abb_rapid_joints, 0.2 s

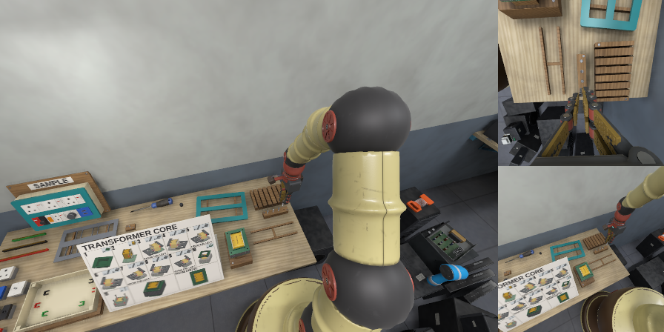R joints 12 14 24 110 0 32 76, 500 -99 886, 0 0 -100, 100 3 0, 7. Torso joints 192. Base. Camera 53 172 1681, 64 -15 -75, -22 -97 0
MoveAbsJ [11.9,13.5,24.0,110.4,-0.1,32.0,76.5], vmax, fine, tool0;
g_MoveTo 7.4;
Set_torso [192.0];
Set_base [0.0,0.0,0.0];

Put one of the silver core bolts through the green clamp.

MoveAbsJ [9.4,10.9,23.8,112.6,0.0,32.9,78.9], vmax, fine, tool0;
g_MoveTo 5.1;
Set_base [0.1,-0.2,0.0];
